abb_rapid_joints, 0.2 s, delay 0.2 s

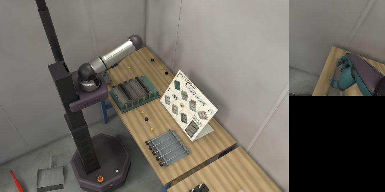R joints -5 77 39 110 -37 -4 -25, 255 355 55, -31 3 -95, 11 99 0, 30, tips 15 16 124, 15 78 125, 6 43 74, -10 40 66, -21 39 60. Torso joints 882. Base. Camera -182 -1120 1488, 32 57 -75, 87 -49 1
MoveAbsJ [-5.2,77.4,39.1,110.1,-37.2,-4.5,-25.2], vmax, fine, tool0;
g_MoveTo 30.3;
Set_thumb [14.9,15.7,124.2];
Set_index [14.9,78.5,125.1];
Set_middle [6.3,43.4,74.0];
Set_ring [-10.0,40.3,65.6];
Set_little [-21.1,39.3,59.5];
Set_torso [881.6];
Set_base [0.0,0.0,0.0];

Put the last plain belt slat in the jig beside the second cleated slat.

MoveAbsJ [-6.1,82.7,37.0,107.0,-38.8,-6.3,-26.6], vmax, fine, tool0;
g_MoveTo 30.5;
Set_thumb [15.0,15.5,124.2];
Set_index [14.6,78.8,125.1];
Set_middle [6.3,43.6,73.8];
Set_ring [-10.1,40.3,65.7];
Set_little [-20.8,39.3,59.5];
